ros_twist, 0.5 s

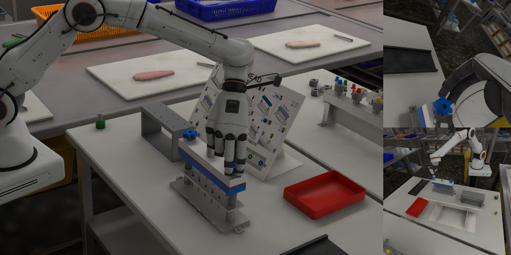R 457 -517 1045, 0 -1 -100, -80 -60 0, 31, tips 22 38 177, 34 91 178, 9 91 178, -14 61 79, -31 60 72. Base. Camera -518 -1332 1811, 62 63 -46, 72 -69 4

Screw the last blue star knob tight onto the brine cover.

twist: {linear: {x: 0.000, y: 0.001, z: 0.000}, angular: {x: 0.00, y: 0.00, z: -0.73}}
gripper: {position: 0.017}
thumb: {thumb_x: -0.003, thumb_y: 0.000, thumb_z: 0.000}
index: {index_x: 0.000, index_y: 0.000, index_z: 0.000}
middle: {middle_x: 0.000, middle_y: 0.000, middle_z: 0.000}
ring: {ring_x: 0.000, ring_y: 0.000, ring_z: 0.000}
little: {little_x: 0.000, little_y: 0.000, little_z: 0.000}
cmd_vel: {linear: {x: 0.000, y: 0.000}, angular: {z: 0.000}}
